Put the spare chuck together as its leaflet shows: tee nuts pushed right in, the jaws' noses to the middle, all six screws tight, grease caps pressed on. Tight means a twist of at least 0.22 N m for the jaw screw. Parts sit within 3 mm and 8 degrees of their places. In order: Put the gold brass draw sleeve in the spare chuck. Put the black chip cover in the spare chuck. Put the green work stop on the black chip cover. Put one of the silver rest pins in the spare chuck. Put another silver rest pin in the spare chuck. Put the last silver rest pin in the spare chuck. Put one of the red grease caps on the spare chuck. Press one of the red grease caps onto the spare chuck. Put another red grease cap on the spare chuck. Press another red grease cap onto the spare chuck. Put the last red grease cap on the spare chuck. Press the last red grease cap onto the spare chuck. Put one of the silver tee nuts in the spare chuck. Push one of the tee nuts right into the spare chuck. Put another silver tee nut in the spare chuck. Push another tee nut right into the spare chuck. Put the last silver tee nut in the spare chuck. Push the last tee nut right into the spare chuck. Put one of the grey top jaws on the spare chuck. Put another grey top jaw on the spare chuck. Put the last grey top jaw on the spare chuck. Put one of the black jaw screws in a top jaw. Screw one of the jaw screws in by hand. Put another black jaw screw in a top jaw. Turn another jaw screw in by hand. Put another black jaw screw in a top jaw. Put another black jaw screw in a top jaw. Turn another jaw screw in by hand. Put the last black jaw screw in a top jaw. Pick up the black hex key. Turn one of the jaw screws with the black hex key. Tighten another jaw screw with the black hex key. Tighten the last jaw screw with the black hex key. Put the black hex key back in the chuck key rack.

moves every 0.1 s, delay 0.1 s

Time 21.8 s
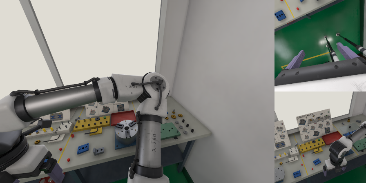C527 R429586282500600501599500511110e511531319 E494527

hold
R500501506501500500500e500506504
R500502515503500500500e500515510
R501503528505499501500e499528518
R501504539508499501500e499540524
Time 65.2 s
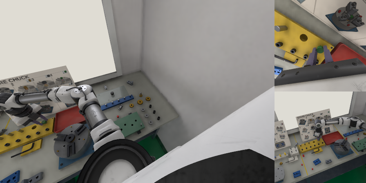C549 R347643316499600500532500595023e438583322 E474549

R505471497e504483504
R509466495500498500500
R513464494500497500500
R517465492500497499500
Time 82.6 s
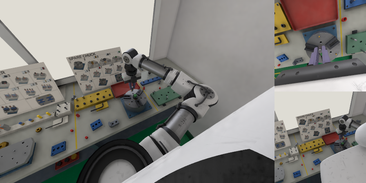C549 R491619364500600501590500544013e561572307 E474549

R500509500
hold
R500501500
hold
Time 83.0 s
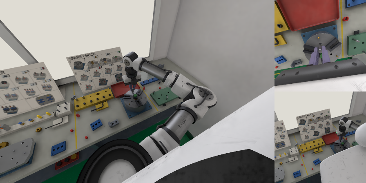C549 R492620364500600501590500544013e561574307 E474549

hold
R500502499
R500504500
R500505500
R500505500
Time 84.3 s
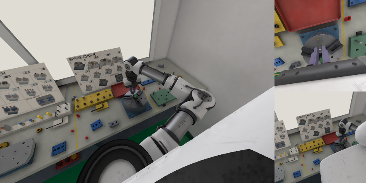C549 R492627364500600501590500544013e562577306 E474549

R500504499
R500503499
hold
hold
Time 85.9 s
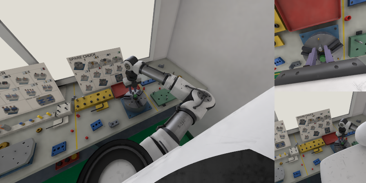C549 R491622364500600500590500544026e561575307 E474549

R485479500
R475488500e486490514
R466496500
R459500499
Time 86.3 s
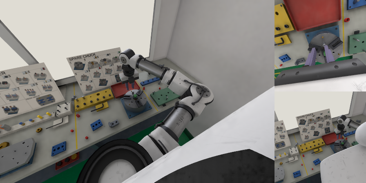C549 R484614364500600501590500544029e555569313 E474549

R455501499
R455504498e471497524
R455504499
R455502499
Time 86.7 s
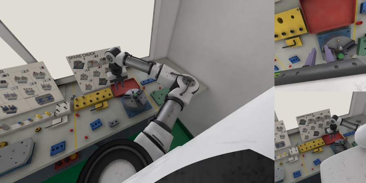C549 R465615364500600500590500544029e543569323 E474549

R455503499
R456503499e466498519
R456503500
R456502500500500501504
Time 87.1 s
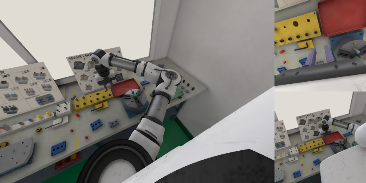C549 R447618364500600500590500544029e528570332 E474549

R456503499e463499514
R456502500
R455502499
R455503499501500500504
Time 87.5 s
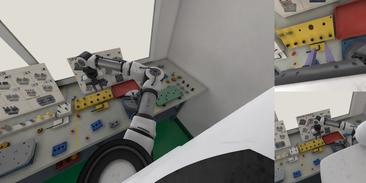C549 R428620364500600500590500544029e512571337 E474549

R455503500501500500504
R456503499500500500505e459498504
R458505499500500501504
R461507500
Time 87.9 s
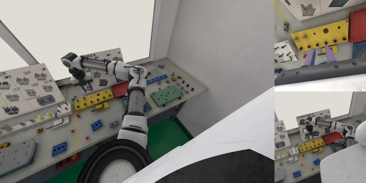C549 R409621363500600500590500543033e494570340 E474549

R469514501
R477520501501500500497
R485525501e486510499
R489527501
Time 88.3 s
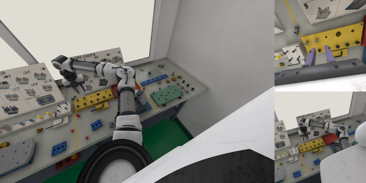C549 R397627364500600501590500543030e484574339 E474549

R493525501
R495521501
R498520501
R499517500500500500503
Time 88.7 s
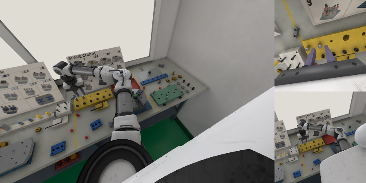C549 R394635364500600501590500543030e481577339 E474549

R500512500e500503500
R500507500
R500503500500500500496
hold
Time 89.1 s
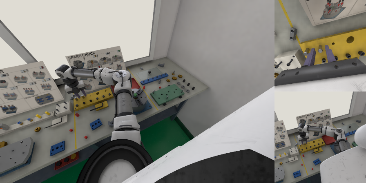C549 R394639364500600501590500543033e481577339 E474549

R500500500500500500467
hold
hold
hold
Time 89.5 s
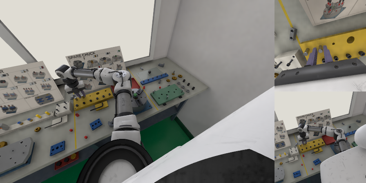C549 R394639364500600501590500543013e481577339 E474549

hold
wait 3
R500495500
R500490500
R501483500
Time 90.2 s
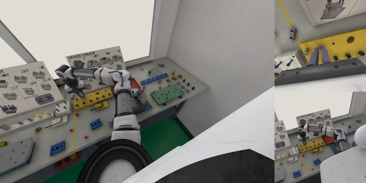C549 R394638364500600501590500543013e481576339 E474549

R502478500
R507472500500503500500
R512469500500506500500e512483500
R517465499500508500500
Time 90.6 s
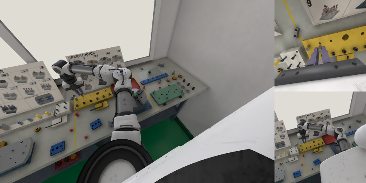C549 R396628364500600501591500541013e484571339 E474549

R521463499500509500500
R525464498499510500500
R528470497499511500500e526483499
R531478496500512500500
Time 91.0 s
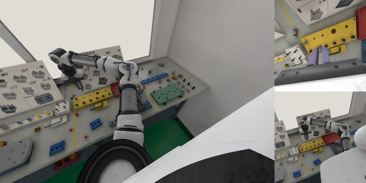C549 R405612363499600501596500528013e494563339 E474549

R535485494500512500500
R540494492499512499500e539496494
R543497492499513499500
R544499491500513500500
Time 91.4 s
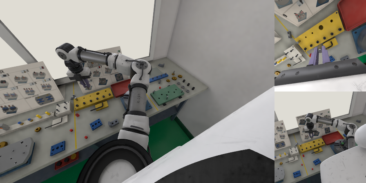C549 R421608361500600501599500511013e510561336 E474549

R544500491500513500500
R545501491499513500500e543499486
R545500492499513500500
R545499492500513500500
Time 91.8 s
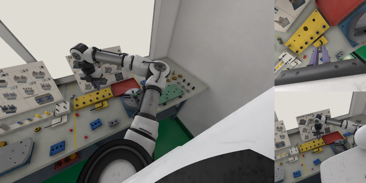C549 R440608357499600501600501491013e528561330 E474549

R546500491500512499500
R545500491499512499500e539499476
R545500491499513500500
R544499491500513500500
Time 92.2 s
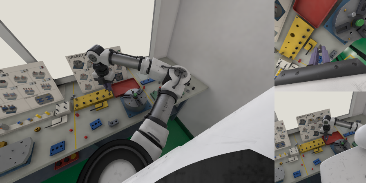C549 R459607353500600501596500473013e545561320 E474549

R544499491500513500500
R544499491500513499500e533500469
R544500491499513499500
R540502492499512500500
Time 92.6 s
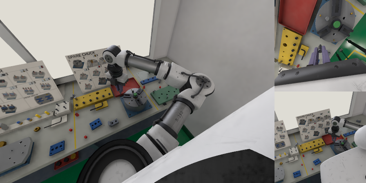C549 R478606349500600501589500455013e559562307 E474549

R533506493500511500500
R523511495500507500500
R514515497e509506489
R506519499
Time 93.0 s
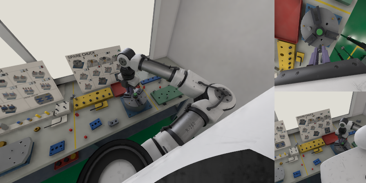C549 R490610346500600501583501444013e567565299 E474549

R501520500
R500517500
R500510501
hold
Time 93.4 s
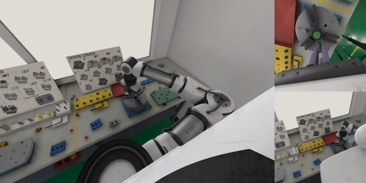C549 R491619346500600501583500444013e567570298 E474549

hold
hold
R499501500
R498502499
R498503499
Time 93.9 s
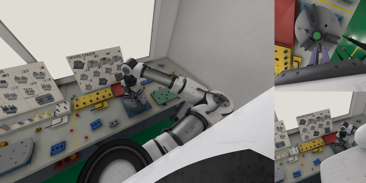C549 R491619346500600501583500444013e567570299 E474549

R499504500
R500504500
R501504500
R501504500
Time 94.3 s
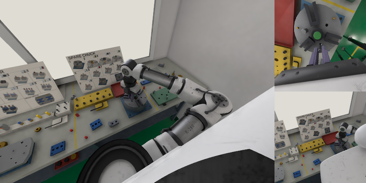C549 R491621346500600501583500444013e567571299 E474549

R500505500
R500505500
R500504500
R499505499
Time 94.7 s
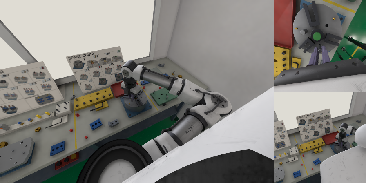C549 R491623346500600501583500444013e567572299 E474549

R499505499
R499505499
R499504499
hold
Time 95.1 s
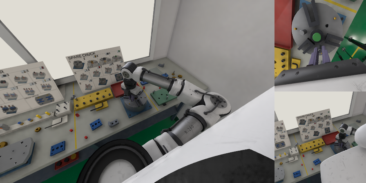C549 R491625346500600501583500444013e567573298 E474549

R499501499
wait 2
R499500499499500500515
R499499499499500500513
hold
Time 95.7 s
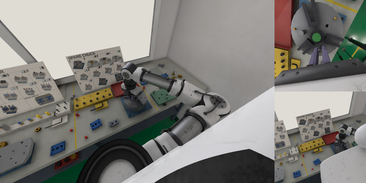C549 R491625346501600501583500444013e567573299 E474549

hold
hold
hold
hold
hold
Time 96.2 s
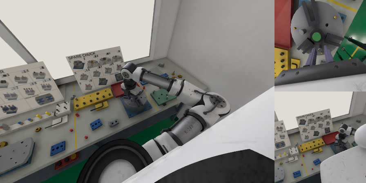C549 R491625346500600500583500444026e567573299 E474549

R500493500e500493499
R499486500500500500505
R498478500
R495474501500500500503
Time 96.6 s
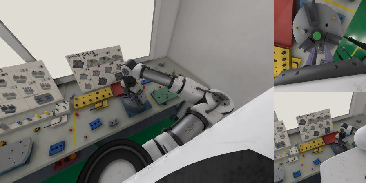C549 R490616346500600500583500444028e567568299 E474549

R486479502500496500500
R475487504500492500500
R465495505500489500500e478493528
R459500506500487500500
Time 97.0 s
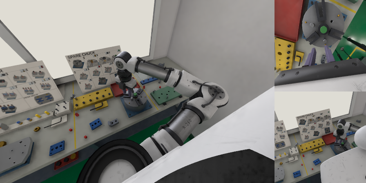C549 R481612347500600501588500452029e561565307 E474549

R456503505500487500500
R456504504500487500500
R456503505500487500500
R456503505500487501500e465498526
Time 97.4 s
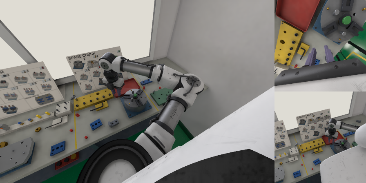C549 R462615350501600500595499470029e547566320 E474549

R456502504501487501500
R456502504501487500500
R456502504500487500500
R455502504500487500500
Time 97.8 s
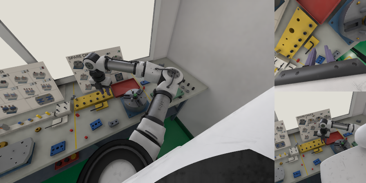C549 R441616352501600500600500491029e531566330 E474549

R455502504500487501500e460499516
R455502505500487501500
R456502506501487501500
R456503505501486500500
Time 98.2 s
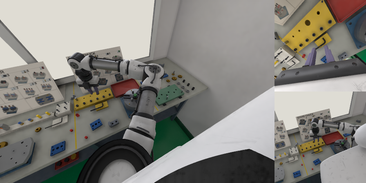C549 R424617354500600501600500508029e513566337 E474549

R455503505500486500500
R455503505500487500504e456500505
R455503505500487501500
R456502505501487501500
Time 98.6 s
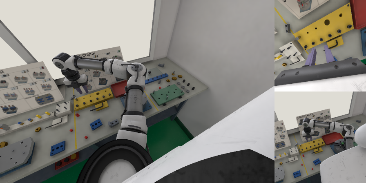C549 R405618356500600500596500528032e494567339 E474549

R458504505501487500500
R461508505501488500497
R469514504500492501500e469505496
R477520503
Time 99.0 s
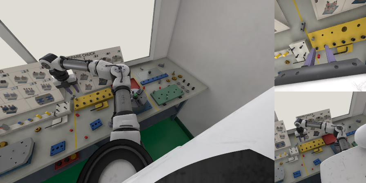C549 R389620358500600500590500543033e477568338 E474549

R484524503501499500507
R488526502
R492526501
R495523501
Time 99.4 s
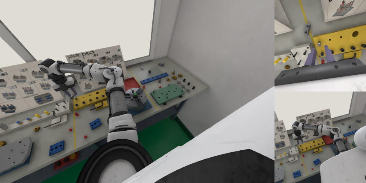C549 R384630359500600501590500544030e472572337 E474549

R497520501e499508500
R499517500500500501503
R500512500
R501508500500500500496
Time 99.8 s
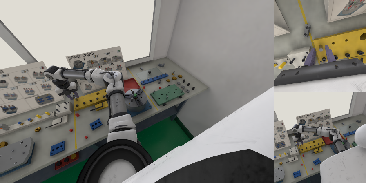C549 R383639359499600501590500544033e471578338 E474549

hold
R500500500
R500500500500500500468
hold
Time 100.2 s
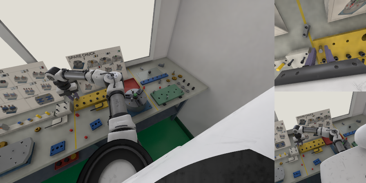C549 R383639359500600501590500544015e471578337 E474549

hold
hold
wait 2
R499495500
R500490500
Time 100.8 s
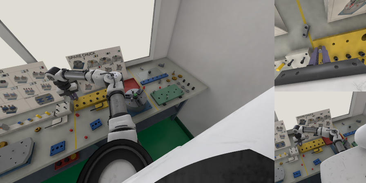C549 R383639359500600501590500544013e471578337 E474549

R501482499
R503476499
R508471499500498500500e508483501
R513468499500495500500
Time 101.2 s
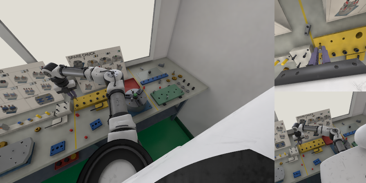C549 R384629359499600501589500545013e473572338 E474549

R519464499499492500500
R522461498499491500500
R527465499500490500500e525481502
R530471499500490499500
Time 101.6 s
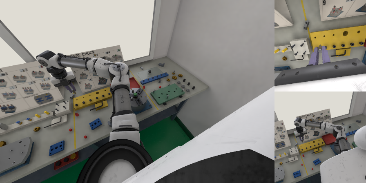C549 R394613358499600501583500556013e482564338 E474549

R535480499500491499500
R540488499499491500500
R544494500499491500500e543499499
R547498499500491500500
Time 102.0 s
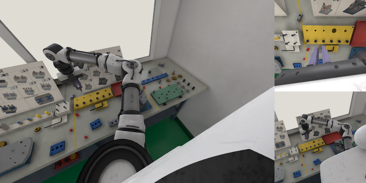C549 R410607358499600500575501567013e498563338 E474549

R547500498500491499500
R547500498499491499500e543502493
R547500499499491499500
R547500499500491500500
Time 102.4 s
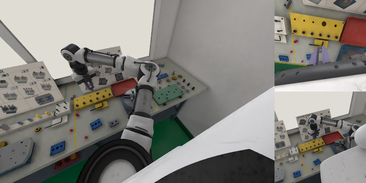C549 R432609357499600500564500577013e517565335 E474549

R547500499500491500500
R546499499500491500500e541500482
R546499499500491499500e541487478
R547499498499491499500e540487476
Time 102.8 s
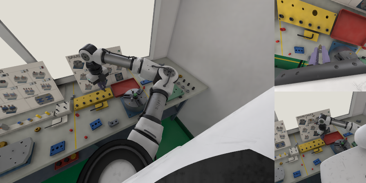C549 R449607356499600501554500584013e535563328 E474549

R547499498499491500500
R547501499500491500500
R547500499500491500500e534505474
R547500498500491499500
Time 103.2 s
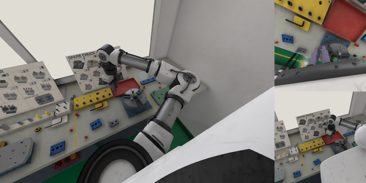C549 R469608355499600500542500591013e550565317 E474549

R547499497500491499500e531490467
R547500497500491500500e530488465
R547499498500492500500
R546500498500491500500
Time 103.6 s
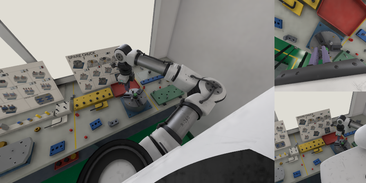C549 R489608354499600501530500595013e563563303 E474549

R542503499499491500500
R537505500500492499500e516507476
R526510500500495499500
R516515500
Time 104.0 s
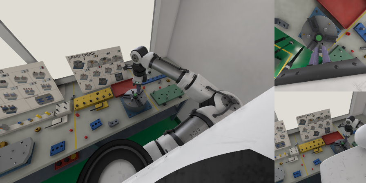C549 R504610353499600500520500598013e570567293 E474549

R508519500
R503520500
R501516500
R500510500
